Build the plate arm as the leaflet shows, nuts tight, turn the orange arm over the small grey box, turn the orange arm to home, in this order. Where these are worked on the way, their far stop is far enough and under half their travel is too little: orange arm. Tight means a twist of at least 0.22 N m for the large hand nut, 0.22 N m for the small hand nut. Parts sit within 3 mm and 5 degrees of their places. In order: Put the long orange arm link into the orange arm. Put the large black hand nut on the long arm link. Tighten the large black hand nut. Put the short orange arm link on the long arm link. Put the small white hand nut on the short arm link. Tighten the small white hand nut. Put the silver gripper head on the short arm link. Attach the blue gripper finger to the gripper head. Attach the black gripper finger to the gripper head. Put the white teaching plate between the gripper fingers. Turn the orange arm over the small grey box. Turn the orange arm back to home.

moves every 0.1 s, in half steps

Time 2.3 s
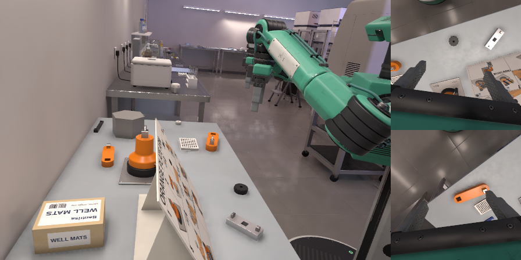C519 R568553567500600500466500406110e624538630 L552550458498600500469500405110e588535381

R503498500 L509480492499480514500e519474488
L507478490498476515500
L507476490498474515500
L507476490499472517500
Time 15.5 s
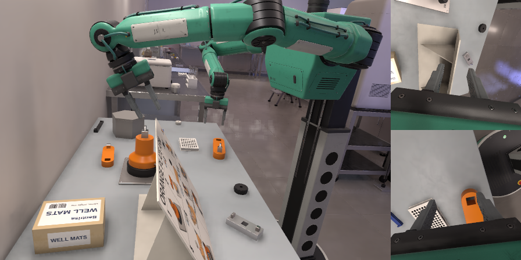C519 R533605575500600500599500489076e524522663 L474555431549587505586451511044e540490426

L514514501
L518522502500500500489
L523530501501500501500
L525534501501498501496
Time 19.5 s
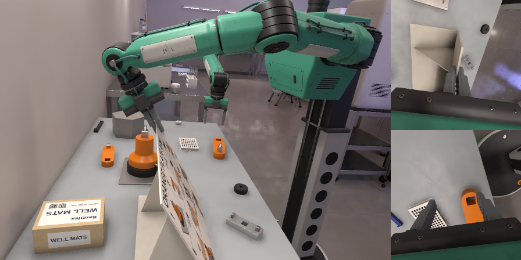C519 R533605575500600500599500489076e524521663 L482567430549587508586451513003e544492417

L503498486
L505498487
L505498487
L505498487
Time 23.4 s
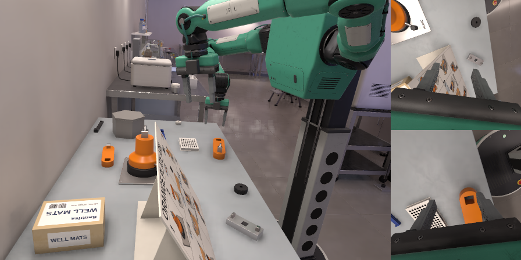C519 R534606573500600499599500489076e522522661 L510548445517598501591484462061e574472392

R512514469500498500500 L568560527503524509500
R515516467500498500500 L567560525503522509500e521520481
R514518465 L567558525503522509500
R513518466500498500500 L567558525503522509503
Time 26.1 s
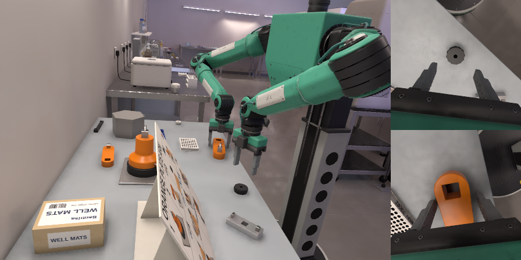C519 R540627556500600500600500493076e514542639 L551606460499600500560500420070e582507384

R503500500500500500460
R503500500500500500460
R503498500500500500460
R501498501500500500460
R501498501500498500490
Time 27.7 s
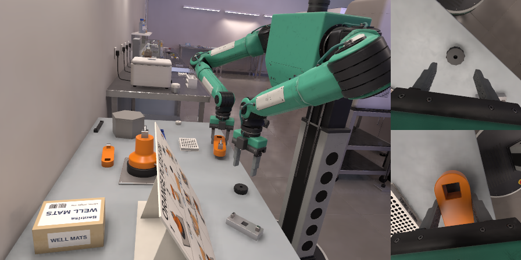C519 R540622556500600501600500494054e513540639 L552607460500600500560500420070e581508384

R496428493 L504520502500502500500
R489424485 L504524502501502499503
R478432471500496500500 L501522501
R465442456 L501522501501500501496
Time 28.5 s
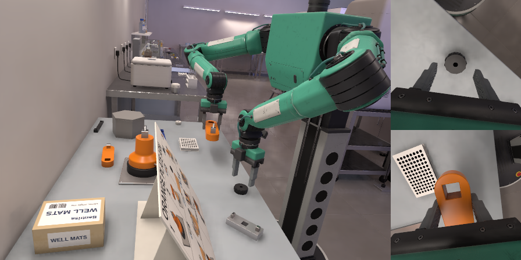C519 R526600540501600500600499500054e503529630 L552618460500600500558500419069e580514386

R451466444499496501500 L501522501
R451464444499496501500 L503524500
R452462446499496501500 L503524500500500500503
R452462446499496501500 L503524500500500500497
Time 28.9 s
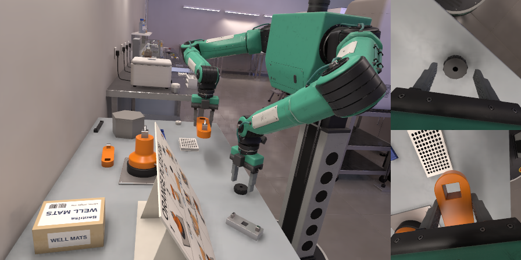C519 R515593529500600501600500502054e499525620 L552623460500600500558500419071e579518387

R454464445497496500500 L503522503
R455466443497496500500 L503518503
R465474453e483464453 L501510501
R477482467499498501500e482438457
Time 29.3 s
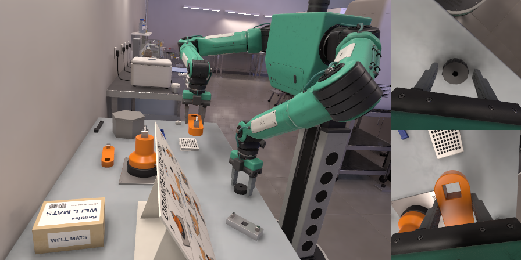C519 R506588518501600500600499505054e495520610 L552626460500600501558500419066e579520387

R484484471499498501500e481408453 L501500501e503506500
R487484471497496500500e481358433 L503500503
R485486478497498500500e491348429
R486488491499502501500e500400456
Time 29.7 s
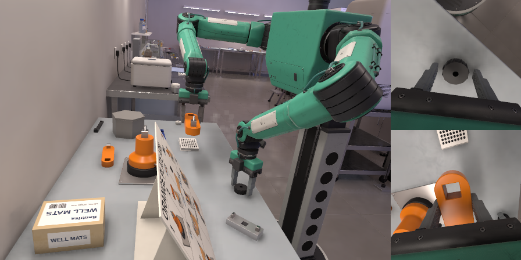C519 R503586512500600500600500507054e492494597 L552627460500600501558500419066e579520388

R496494501499502501500
hold
L500498503
hold
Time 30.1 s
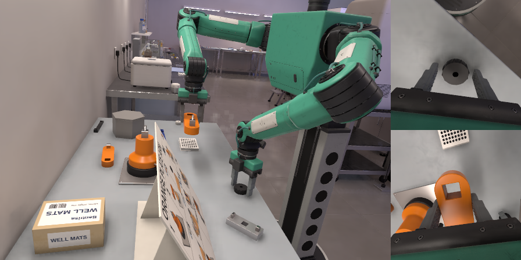C519 R503585513500600500600500506054e492489596 L552627461500600500558500419066e579521388

hold
hold
R503496503500506500500
R501496504499514499500
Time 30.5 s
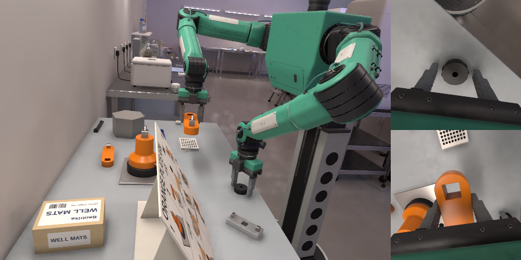C519 R503585513500600500600500503054e492489595 L552627460500600501558500419066e579521388

R500494503499526499500
R500490503499538501500
R500486503499554501500
R501484504499568499500e501492501
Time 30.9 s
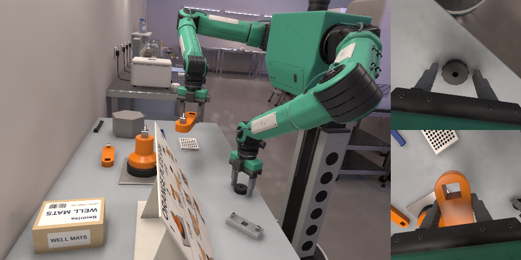C519 R502584513500600500596500471054e492489596 L552627460500600501558500419066e579521388

R503480503499578499500
R501476501500584500500
R501472501500588500500
R503470500499590501500
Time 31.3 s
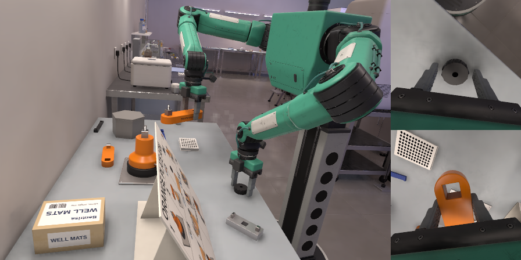C519 R502580513501600500561500421054e492487597 L552627460500600501558500419066e579521388

R503470500499590501500e504482502
R501474501499588501500
R501478501499588499500
R499482499500590500500e500488497
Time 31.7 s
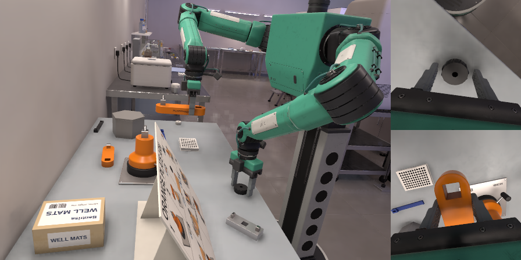C519 R502575513501600500500500400054e493483598 L552627460500600501558500419066e580522387

R497488497500590500500
R496490493500590503500
R492494488500590503500e501496483
R489494483500590503500
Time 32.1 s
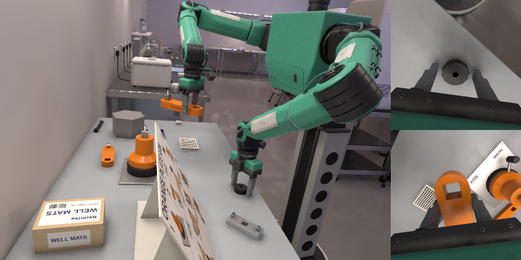C519 R501574510500600500439500421054e493482596 L552627461500600501558500419066e579521388

R487496480499588501500e501496475
R488494478500588500500
R485494475500590500500
R487494471501590501500e503496465
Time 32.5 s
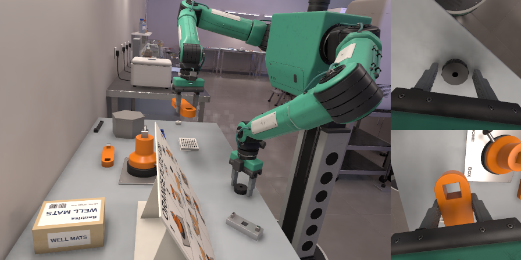C519 R497574505501600500403500475054e493481591 L552627460500600500558500419066e579521387

R484496468501590501500
R483496467501590501500
R481496468501590501500
R481496468500588503500e504496461
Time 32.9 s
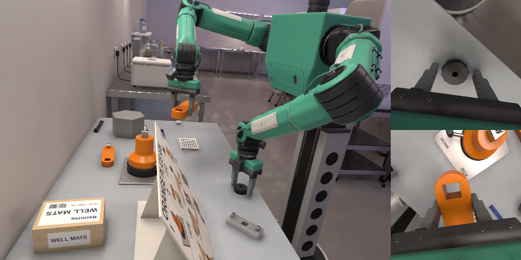C519 R493574498500600500408500539054e494480584 L552627460500600501558500419066e580522387

R481496465499588501500
R483496467500590500500e504498458
R483500467501590499500
R481502468500590500500
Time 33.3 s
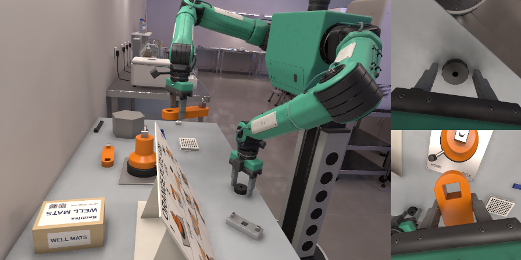C519 R489574490500600500451500587054e495479576 L552627460500600501558500419066e579521388

R481504471500590500500e509504459
R483500472500590500500
R484498474500588500500
R484498474500588500500
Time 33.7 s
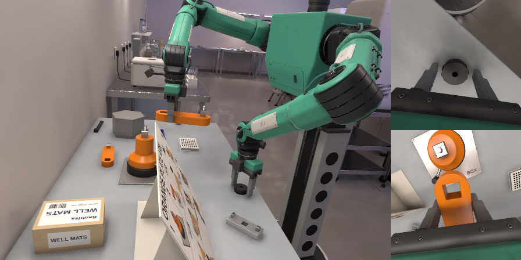C519 R485575484500600500514500599054e497479568 L552627460500600501558500419066e579521387

R485500475500590500500
R487502480500590500500
R489502483500590500500e510500469
R491502487497588500500
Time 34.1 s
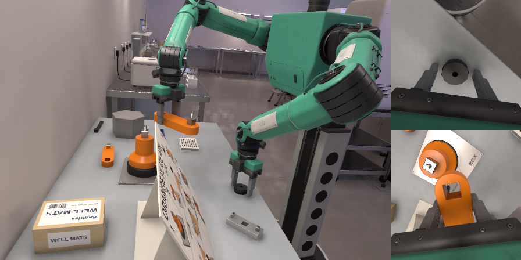C519 R482576479499600501572500569054e499479561 L552627460500600501558500419066e579521387

R493500490497582500500
R497500494499574499500 L503498503
R499498496500560500500
R501498499499548499500
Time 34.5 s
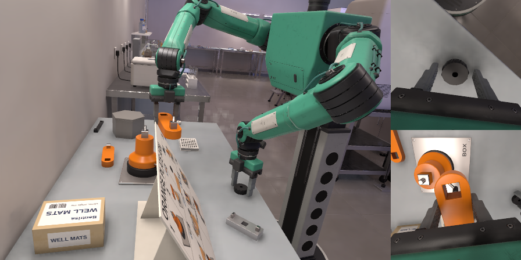C519 R481577477500600501597500526054e500478557 L552627460500600501558500419066e579521388

R501498501497532500500
R501496504497520500500
R501496504499510499500
hold
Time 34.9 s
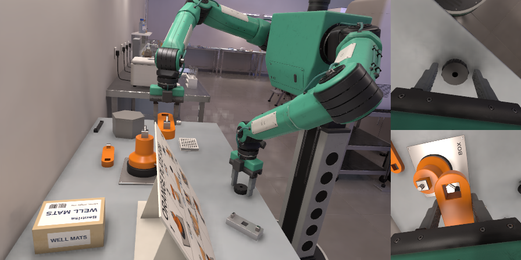C519 R481577478500600500599499513054e500477557 L552627460500600501558500419066e579521388

hold
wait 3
R503494503
hold
hold
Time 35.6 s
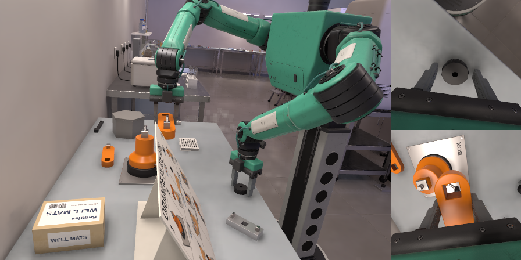C519 R481577478501600500599499513054e500477557 L552627460500600501558500419066e579521388

R503496503
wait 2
R497496503 L501498501499500501460
R493496501 L501498501499500501460
R486496499 L503498503500500500460
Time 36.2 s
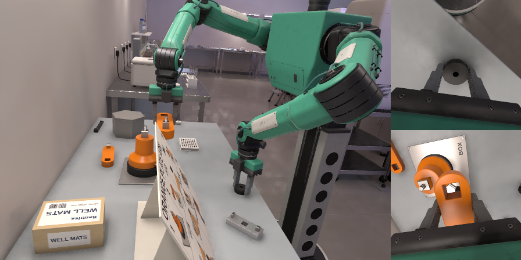C519 R480577477501600500599499513054e500478557 L552627460500600500558500419046e579521388

R480498499499502501500 L503498503500500500490
R472498499 L501498501500500500490
R466498499 L501498501500500500490
R466498499497500500500
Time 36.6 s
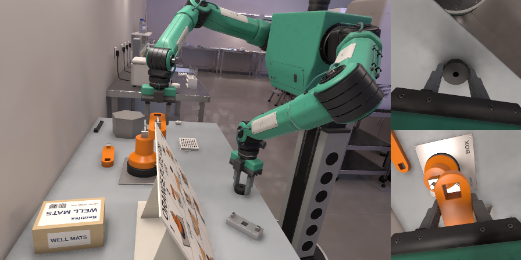C519 R473578477500600500599500512054e500480556 L552627460500600500558500419046e580521387

R468500497
R468498497
R469500496499500501500
R473508498
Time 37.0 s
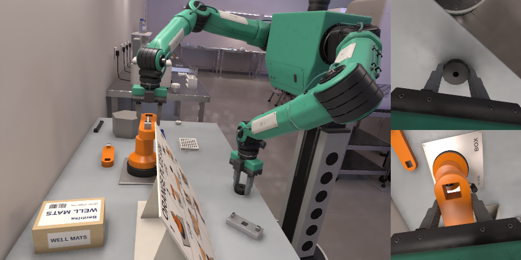C519 R466579475500600500599500512054e500485554 L552627460500600500558500419046e580521387

R480516499
R491522503
R497522503
R503516503
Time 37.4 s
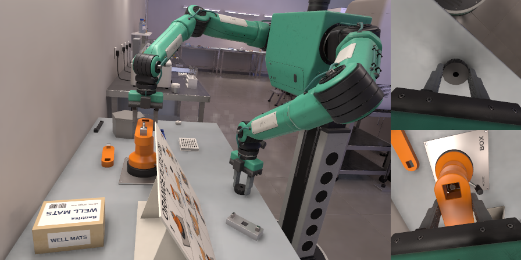C519 R464584475500600500599500512054e500489553 L552627460500600500558500419046e580521387

R503508503
hold
hold
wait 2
L501498504
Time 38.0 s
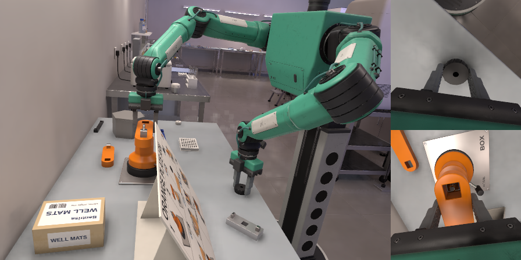C519 R464585475500600500599500512054e500490553 L552627460500600500558500419046e580521387

R501496501
L501498504
hold
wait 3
R501498501
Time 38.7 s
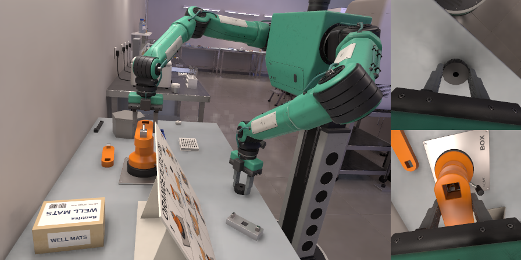C519 R464585475500600500599500512054e500491552 L552627461500600500558500419046e579521388

R503502500
R503504500
R503504503
R503506503
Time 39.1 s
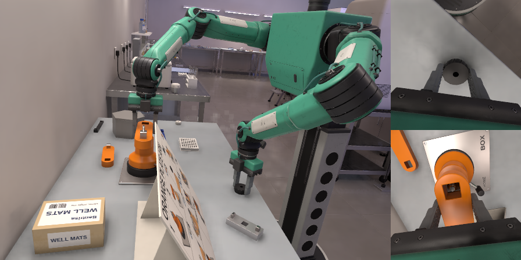C519 R464586475500600500599500512054e500491552 L552627461500600500558500419046e579521388

R501510501
R501508501
R503506500
R504504502
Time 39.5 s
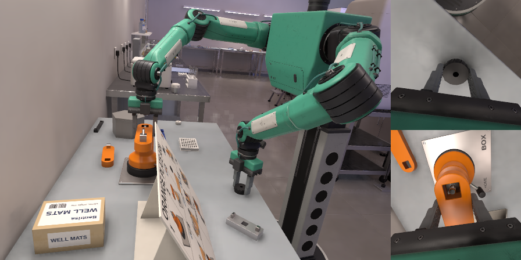C519 R464589475500600500599500512054e500493551 L552627461500600500558500419046e579521388

R504504502
R503504500
R501506501
R501504501
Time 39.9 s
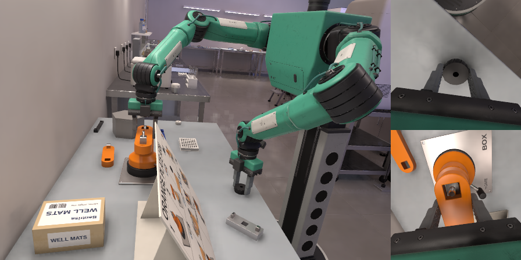C519 R464590475500600500599500512054e501495551 L552627461500600500558500419046e579521388

R501504501
R501502501
R501502501
R503500500
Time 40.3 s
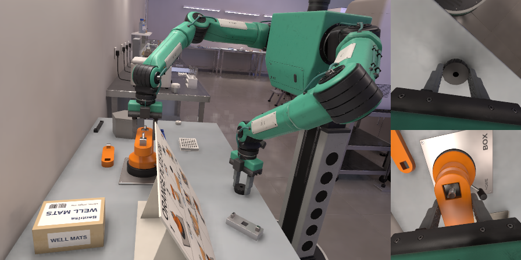C519 R464592475500600500599500512054e501496551 L552627461500600500558500419046e579521388

R503500500
R501500501
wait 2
R501496501
hold
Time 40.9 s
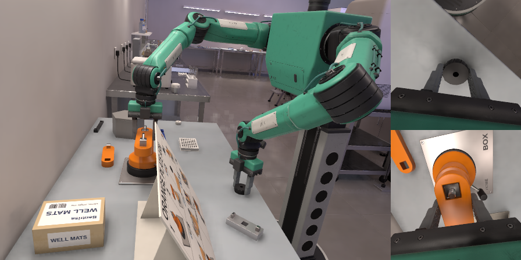C519 R464592475500600500599500512054e501496551 L552627461500600500558500419046e579521388

hold
hold
R503496503
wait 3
R503498503500500500521
hold
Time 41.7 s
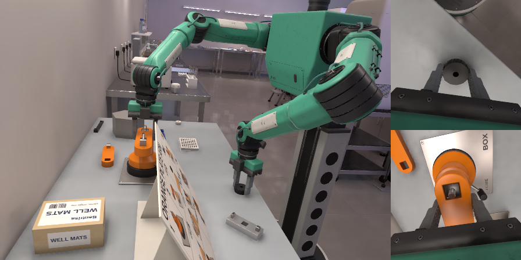C519 R464592475500600500599500512055e501496551 L552627461500600500558500419046e579521388

hold
hold
hold
hold
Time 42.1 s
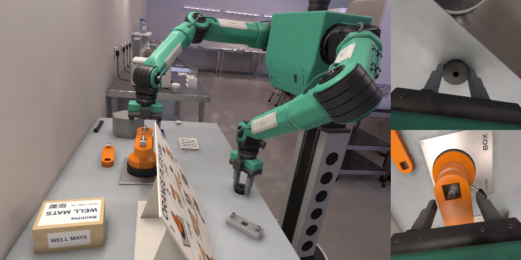C519 R464592475500600500599500512075e501496551 L552627461500600500558500419046e579521388

R501496501
R501490501
R501478501499498501500
R503456503499496501500
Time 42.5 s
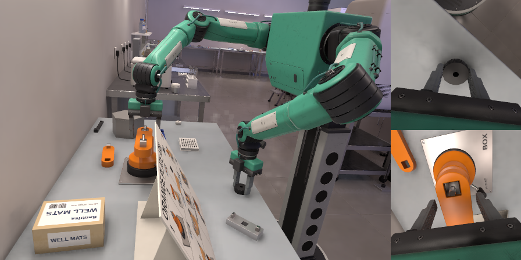C519 R464589475499600500599501513075e500494551 L552627461500600500558500419046e579521388

R503438506499494499500
R501428516499488499500
R499434528500482500500
R499450540500474500500
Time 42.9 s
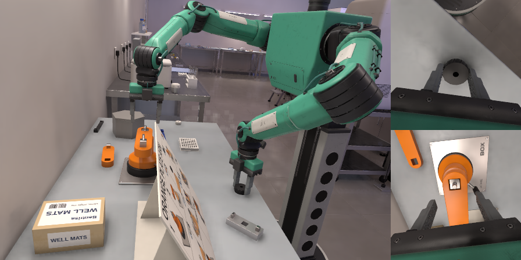C519 R463576478499600499597501523075e499485557 L552627461500600500558500419046e579521388

R498468545500468500500
R497478549500464500500
R497482552500464500500
R497482555500464500500 L501490501
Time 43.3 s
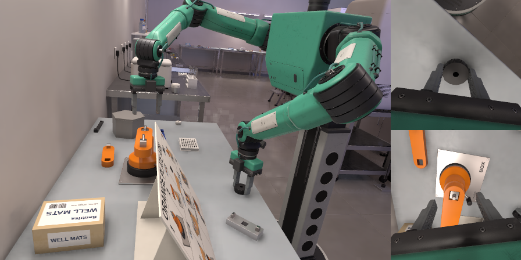C519 R462572488499600499588501547075e497480567 L552627461500600500558500419046e579521388

R498482557500462500500 L501478501500498500500
R499484558501462499500 L501460501
R496484558501464499500 L501446501
R496484558500464500500 L500432503499498501500e505462490
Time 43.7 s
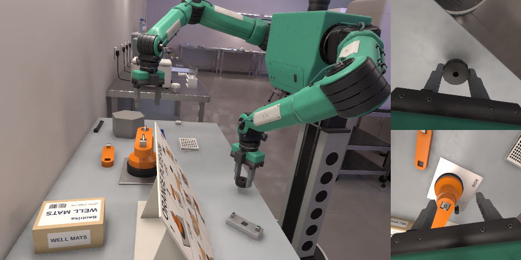C519 R461569500500600499572500569075e495477578 L552618460500600501559500419046e581518386

R499484558500464500500 L497426506
R499486558500464500500 L488424508500498500500
R498488557500466500500 L479430506499496499500
R498488557500466500500 L466436507499494499500e483462505
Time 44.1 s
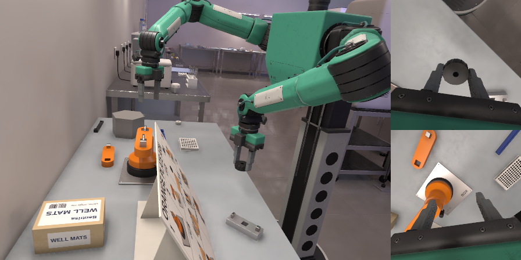C519 R461566511500600499552501585075e494475590 L549603461500600500561500421046e582510384

R498486557500464500500 L457442510500494500500
R498484557500464500500 L449448512500494500500
R499484555500464500500 L447454514500494500500
R498482554501464501500 L443452515500494500500
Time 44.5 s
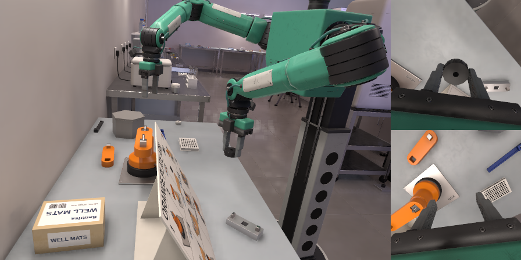C519 R460563523500600499528501596075e495473601 L538592464500600500565500424046e577503386

R498484554501464501500 L444452514500494500500e467472520
R498488542500464500500 L444452514500494500500
R499490534500464500500 L444452514500494503500
R500496527500464500500 L446454512499494501500
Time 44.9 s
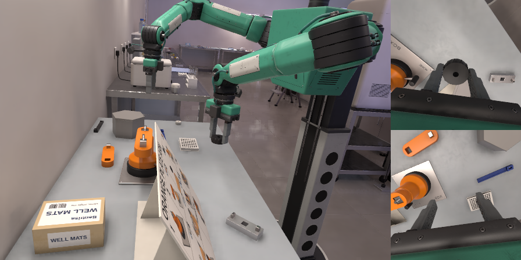C519 R459561531500600499501501600075e496472610 L526583466500600500568500427046e571498390

R501492524500464500500 L444452511500494500500
R501494524500464500500 L444452514500494500500
R500494527500464500503 L443454515500494500500e468476527
R502494526500464500500 L441456516501494501500
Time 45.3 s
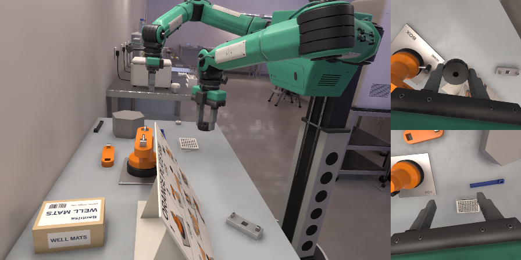C519 R459561536500600499475501597078e497473615 L513574469500600500571500430046e565493395

R503492527500464500495e508506517 L440460515500494500500
R502488526500464500500 L437462515499494501500
R500494527500464500500 L437470515499494501500e462488535
R502494526500464500500 L436474516
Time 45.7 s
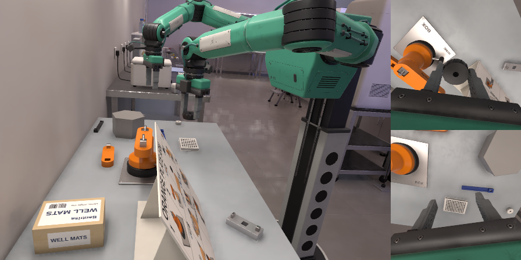C519 R459559541500600499450501587073e499474621 L500566472500600500574500433046e558490401

R502494526501464501500 L434480517501496501500
R502496526501464501500 L433490519501496501500
R501494524500464500503 L429490517500496500500
R501494524500466500500 L429492517500496500500
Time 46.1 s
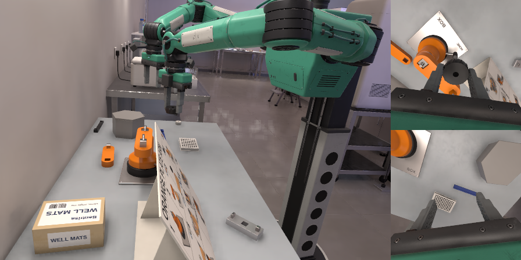C519 R459558547500600499430500571076e500474625 L485564476501600500576500435046e550491409

R503492524500466500495 L430492519500494503500e460502554
R503490524500464500500 L433494519
R502492526500464500500 L436492519499496501500
R501492521500466500500 L441492519500496500500
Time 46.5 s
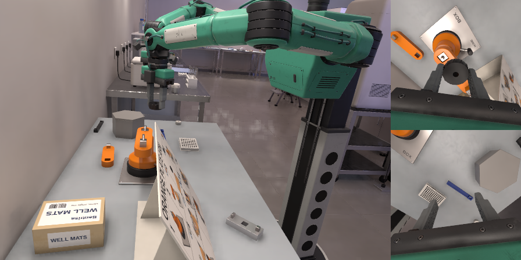C519 R459557552500600499414500551071e502476631 L470563480500600500578500438046e542491420

R501494516500472500500 L450494517
R503494509500482500500 L466494510500498503500
R505496506500490500500 L480494502
R506496503 L493496498
